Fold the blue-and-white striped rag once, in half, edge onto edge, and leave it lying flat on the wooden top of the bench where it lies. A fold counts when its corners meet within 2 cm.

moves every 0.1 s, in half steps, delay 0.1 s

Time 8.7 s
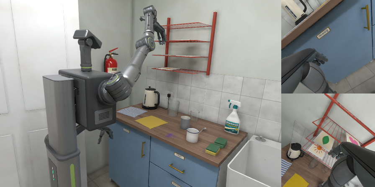C514 R530485632500600500570500571114t518487647i525624648m505625649r485625645l467623622e507493555 L427698610500600500430500429114t518513647i525376648m505376649r485375645l467377622e356657527

R499442496e500442500 L499440498e500444503
R499440496e499440498 L499440498e500444503
R499440496e497438500 L500440497e503444503
R501442494e501444502 L500442497e501444502
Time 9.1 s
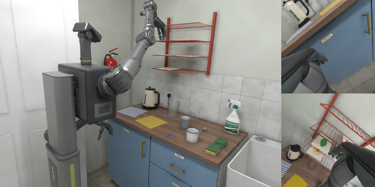C514 R530475632500600500570500571114t518487647i525624648m505625649r485625645l467623622e507483555 L427689610500600500430500429114t518513647i525376648m505376649r485375645l467377622e356648527

R501444494e503446500 L500444497e501444502
R501442494e500442500 L500442497e503444503
R501442494e500444500 L500442497e503444503
R499442496e500442500 L500440497e503444503
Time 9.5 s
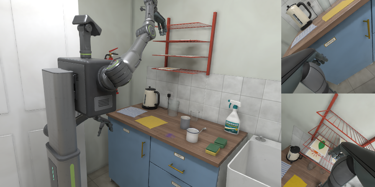C514 R531466632500600500570500571114t518487647i525624648m505625649r485625645l467623622e507474555 L427680610500600500430500429114t518513647i525376648m505376649r485375645l467377622e356638526

R498440494e500442500 L499440498e501444504
R499440496e500442500 L499440498e501444504
R501440494e499440498 L499440498e501444504
R501442494e500442500 L500442497e503444503
